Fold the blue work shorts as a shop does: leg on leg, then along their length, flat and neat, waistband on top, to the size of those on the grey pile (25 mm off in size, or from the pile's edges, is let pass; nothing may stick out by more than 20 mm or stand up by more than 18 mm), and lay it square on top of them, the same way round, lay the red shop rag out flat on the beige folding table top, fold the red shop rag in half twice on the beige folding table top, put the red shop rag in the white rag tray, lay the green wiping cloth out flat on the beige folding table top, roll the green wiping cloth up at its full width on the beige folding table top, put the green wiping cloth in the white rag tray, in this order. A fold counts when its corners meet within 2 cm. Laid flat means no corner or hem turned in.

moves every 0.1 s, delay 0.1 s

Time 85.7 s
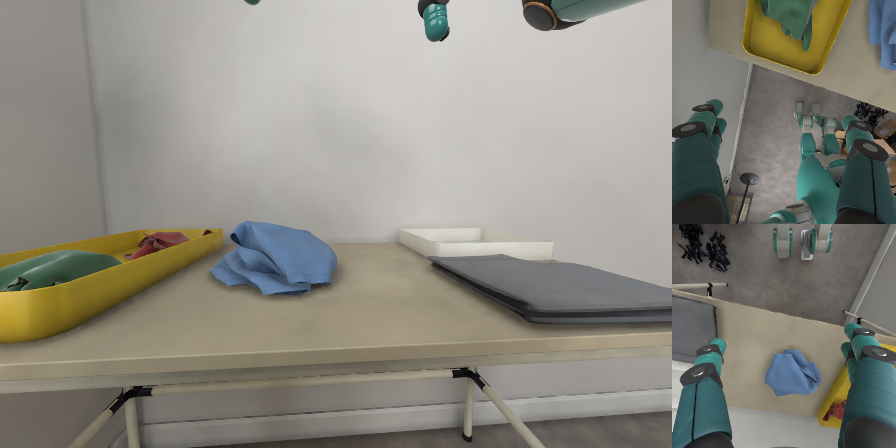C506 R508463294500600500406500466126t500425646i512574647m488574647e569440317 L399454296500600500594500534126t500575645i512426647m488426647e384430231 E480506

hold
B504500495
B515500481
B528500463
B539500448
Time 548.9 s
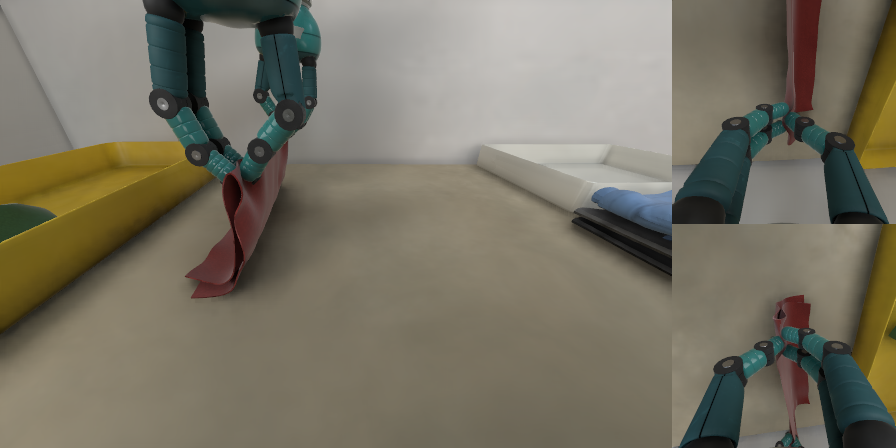C529 R480512297490599501401490500000t500492646i512505646m488504647e560452306 L479512353490599500401490500000t500509646i512497647m488497647e428455305 E500529

hold
Rt500514492 Lt500483492i500513494m500512494
Rt500506496i500498498m500496497 Lt500492496i500504497m500503497
Rt500492499i500511500m500511500 Lt500507499i500488499m500488499
Rt500483500i500520501m500520500 Lt500516499i500481499m500479499
Rt500481501i500521501m500521500 Lt500519500i500478499m500478500
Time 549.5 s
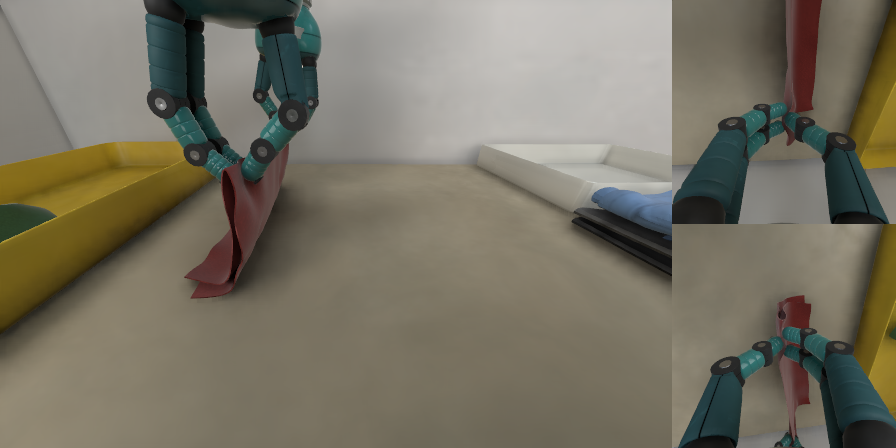C529 R480512297490599500401490500002t500489644i512509645m488508646e560452306 L479512354490599500401490500001t500510645i512493646m488492646e428455305 E500529

Rt500487501i500513501m500514500 Lt500513501m500486501
Rt500495500 Li500492500
Lt500501500
Li500500501
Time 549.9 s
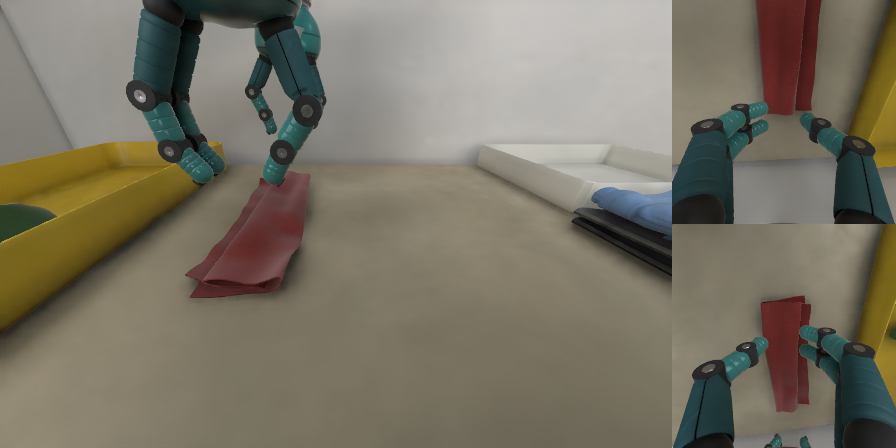C529 R480512297490599500401490500035t500473645i512525647m488525646e559452306 L479512354490599500401490500035t500526646i512475646m488475647e428455305 E500529

hold
hold
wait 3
R507506500500500502500 L507506500500500502500
R515512500500500505500e524506499 L516512500500500504500
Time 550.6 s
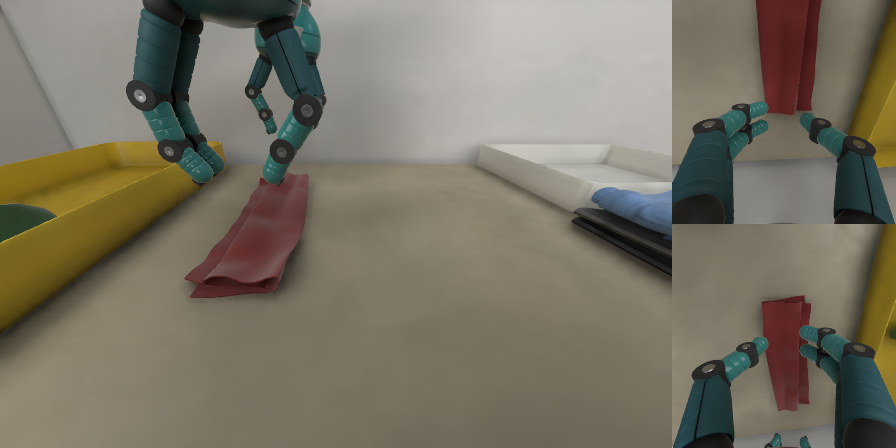C529 R479512297490599500401490500035t500474645i512525647m488526646e559452306 L479512354490599500401490500035t500526645i512475647m488475647e428455305 E500529

R523516501500500507500 L525516499500500506500
R528517501500500508500 L529518499500500508500
R530518499500500509500 L530518499500500510500
R529518498500500510500 L530517499500500510500
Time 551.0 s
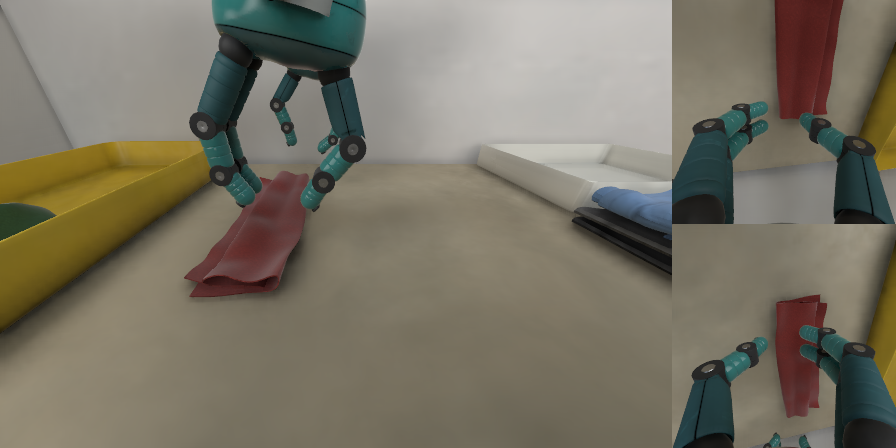C529 R488517300481598501402481500035t500474645i512525647m488526646e573455307 L487516356481598500402481500035t500526645i512475647m488475647e440457309 E500529

R525514498500500510500 L528515499500500510500
R521510499500500510500 L524512500501500510500
R516507500500500509500 L518508500501500509500
R513505501500500507500 L512506500500500508500
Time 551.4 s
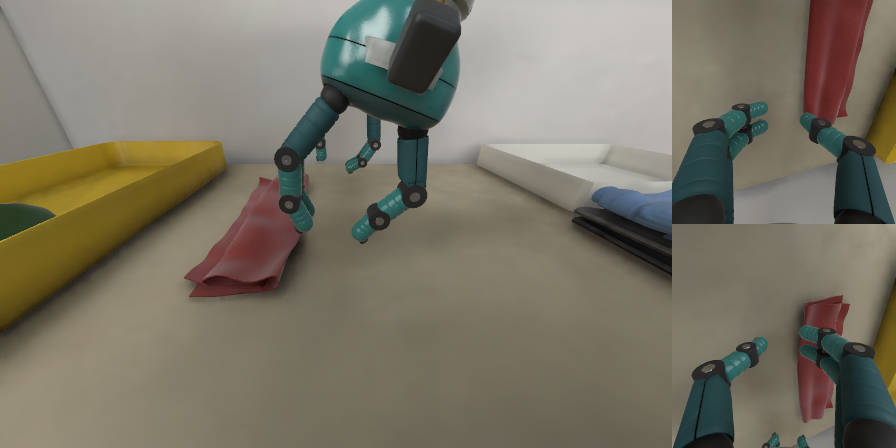C529 R498523299466594501406466500035t500474645i512525647m488526646e593462300 L499523356466594499406466500035t500526645i512475647m488475647e464461305 E500529

R509504502500500506500 L508504499500500507500
R506502501499500505500 L505502498501500505500e533508480
R503499501 L502499499501500502500
R499496502500500496500 L500496501500500496500
